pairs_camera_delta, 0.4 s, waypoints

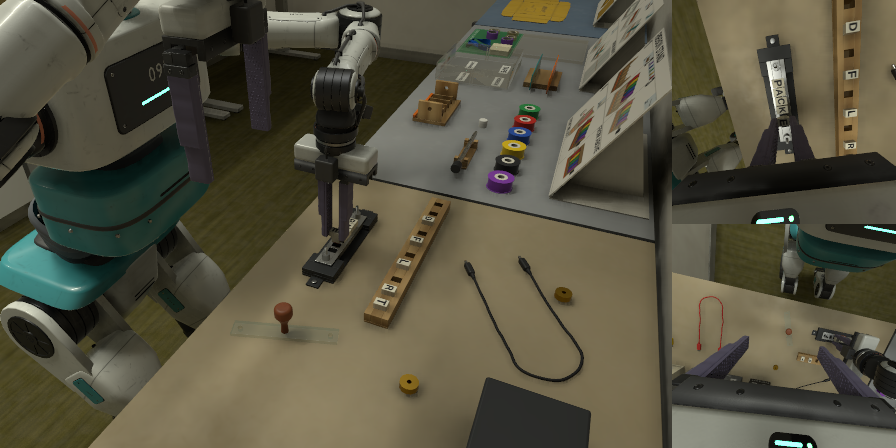R -120 -94 631, 0 82 57, 35 -54 76, 128. L -1 11 957, 0 82 57, 91 24 -34, 21. Base. Camera 613, 0 -82 -57

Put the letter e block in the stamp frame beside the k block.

R: position x=+0 y=+0 z=+0 | L: position x=+1 y=+3 z=+2 rotation rx=-0.1 ry=-0.1 rz=-0.2 grip=-4
